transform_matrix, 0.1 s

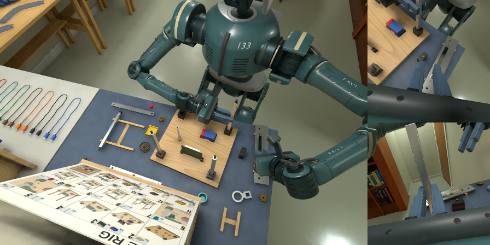R 271 120 141, -15 99 -1, 99 15 0, 11. L 371 272 185, -50 -40 -77, -63 78 0, 17. Base. Camera 697 226 805, -40 -33 -86, -55 83 -6
right matrix: -0.002 0.989 -0.150 0.271 0.005 0.150 0.989 0.120 1.000 0.001 -0.005 0.141; gripper: 0.011
left matrix: -0.596 -0.630 -0.497 0.371 -0.484 0.776 -0.404 0.272 0.641 -0.001 -0.768 0.185; gripper: 0.017
base: 0.000 0.000 0.000

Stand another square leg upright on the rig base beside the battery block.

right matrix: -0.002 0.989 -0.149 0.271 0.005 0.149 0.989 0.120 1.000 0.001 -0.005 0.136; gripper: 0.000
left matrix: -0.597 -0.630 -0.496 0.371 -0.484 0.776 -0.404 0.273 0.640 -0.001 -0.769 0.185
